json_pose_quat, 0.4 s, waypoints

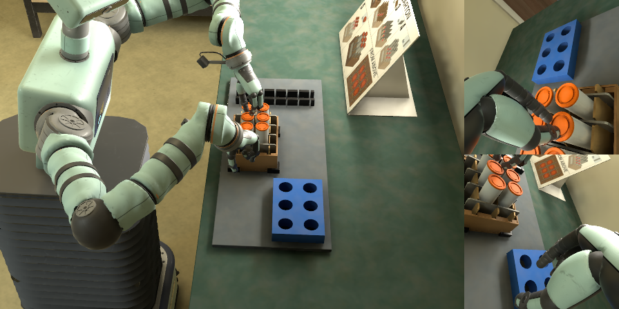R 485 -214 172, 0 0 -100, 71 70 0, 23, tips 13 15 105, 12 64 105, 5 37 62. L 487 2 147, -1 0 -100, -71 70 1, 0, tips 13 -30 105, 13 -49 105, 5 -37 63. Base. Camera 545 -1227 1146, -6 73 -68, 100 7 -2
{"right": {"position": [0.485, -0.214, 0.172], "rotation": [0.000, 0.387, 0.922, -0.003], "gripper": 0.023, "thumb": [0.013, 0.015, 0.105], "index": [0.012, 0.064, 0.105], "middle": [0.005, 0.037, 0.062]}, "left": {"position": [0.487, 0.002, 0.147], "rotation": [0.004, 0.385, -0.923, -0.001], "gripper": 0.000, "thumb": [0.013, -0.030, 0.105], "index": [0.013, -0.049, 0.105], "middle": [0.005, -0.037, 0.063]}, "base": [0.000, 0.000, 0.000]}

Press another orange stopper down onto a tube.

{"right": {"position": [0.482, -0.214, 0.175], "rotation": [0.002, 0.387, 0.922, -0.002], "index": [0.012, 0.063, 0.105], "middle": [0.005, 0.037, 0.061]}, "left": {"position": [0.483, 0.039, 0.142], "rotation": [0.001, 0.385, -0.923, 0.000], "gripper": 0.001, "thumb": [0.013, -0.029, 0.104]}}
